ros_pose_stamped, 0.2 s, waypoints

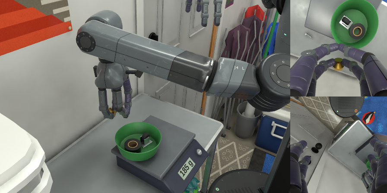R 427 -155 383, 0 0 -100, 0 100 0, 151, tips 22 -87 176, 22 87 176, -22 87 176, -22 -87 176. L 753 77 162, -8 4 -100, 40 92 0, 0, tips 22 6 175, 22 -8 175, -22 -16 175, -22 16 175. Camera 780 714 636, -14 -82 -55, -99 17 0
right_pose: {position: {x: 0.4269, y: -0.1547, z: 0.3830}, orientation: {x: -0.001, y: -1.000, z: -0.001, w: 0.000}}
right_gripper: {position: 0.1513}
right_thumb: {thumb_x: 0.0221, thumb_y: -0.0874, thumb_z: 0.1760}
right_index: {index_x: 0.0221, index_y: 0.0872, index_z: 0.1761}
right_middle: {middle_x: -0.0221, middle_y: 0.0872, middle_z: 0.1761}
right_ring: {ring_x: -0.0221, ring_y: -0.0872, ring_z: 0.1761}
left_pose: {position: {x: 0.7528, y: 0.0766, z: 0.1617}, orientation: {x: -0.202, y: -0.978, z: -0.012, w: 0.045}}
left_gripper: {position: 0.0000}
left_thumb: {thumb_x: 0.0220, thumb_y: 0.0059, thumb_z: 0.1750}
left_index: {index_x: 0.0221, index_y: -0.0079, index_z: 0.1751}
left_middle: {middle_x: -0.0221, middle_y: -0.0161, middle_z: 0.1747}
left_ring: {ring_x: -0.0221, ring_y: 0.0159, ring_z: 0.1753}

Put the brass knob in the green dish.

right_pose: {position: {x: 0.4270, y: -0.1547, z: 0.3831}, orientation: {x: -0.001, y: -1.000, z: -0.002, w: 0.001}}
left_pose: {position: {x: 0.7185, y: 0.1138, z: 0.1754}, orientation: {x: -0.239, y: -0.967, z: -0.021, w: 0.088}}
left_thumb: {thumb_x: 0.0220, thumb_y: -0.0047, thumb_z: 0.1703}
left_index: {index_x: 0.0221, index_y: 0.0094, index_z: 0.1667}
left_middle: {middle_x: -0.0221, middle_y: 0.0010, middle_z: 0.1671}
left_ring: {ring_x: -0.0221, ring_y: -0.0024, ring_z: 0.1675}
